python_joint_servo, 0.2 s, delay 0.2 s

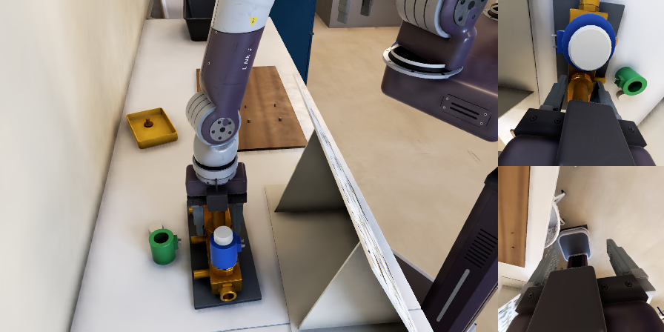R joints -6 24 24 96 0 37 6, 453 -145 217, 0 0 -100, 0 -100 0, 94. L joints 75 43 33 87 1 17 70, 158 560 57, 0 -1 -100, 56 83 -1, 54. Torso joints 785. Base. Camera -235 828 571, 59 -51 -63, -64 -77 2
right.servo_j([-0.107, 0.412, 0.414, 1.670, 0.001, 0.647, 0.106])
right.gripper.move(0.094)
left.servo_j([1.316, 0.751, 0.568, 1.524, 0.010, 0.304, 1.216])
left.gripper.move(0.054)
torso.move(0.785)
base.move(0.000, 0.000, 0.000)

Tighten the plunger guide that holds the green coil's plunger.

right.servo_j([-0.107, 0.411, 0.414, 1.671, 0.001, 0.646, 0.106])
left.servo_j([1.318, 0.751, 0.569, 1.523, 0.009, 0.304, 1.173])
left.gripper.move(0.034)
